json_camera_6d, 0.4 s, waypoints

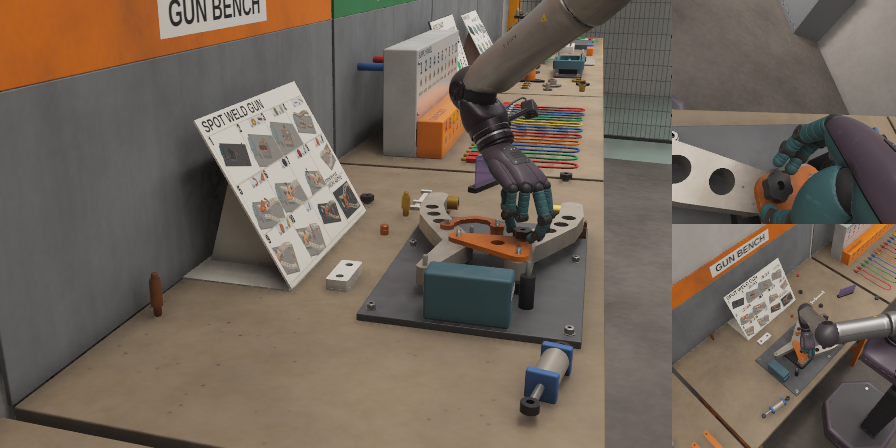R 295 9 1209, 1 95 32, 53 27 -81, 36, tips 15 21 124, 23 72 125, 6 72 125, -10 40 65, -21 39 59. Base. Camera 487, -1 -95 -32
{"arm": {"position": [0.295, 0.009, 1.209], "rotation": [0.849, -0.182, 0.496, 0.528, 0.266, -0.807], "gripper": 0.036, "thumb": [0.015, 0.021, 0.124], "index": [0.023, 0.072, 0.125], "middle": [0.006, 0.072, 0.125], "ring": [-0.010, 0.040, 0.065], "little": [-0.021, 0.039, 0.059]}, "base": [0.000, 0.000, 0.000]}

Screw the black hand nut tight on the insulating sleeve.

{"arm": {"position": [0.294, 0.010, 1.209], "rotation": [0.776, -0.215, 0.593, 0.630, 0.241, -0.738], "gripper": 0.040, "thumb": [0.015, 0.019, 0.124], "index": [0.024, 0.075, 0.125], "middle": [0.007, 0.075, 0.125], "ring": [-0.010, 0.040, 0.067], "little": [-0.021, 0.039, 0.060]}, "base": [0.000, 0.000, -0.001]}
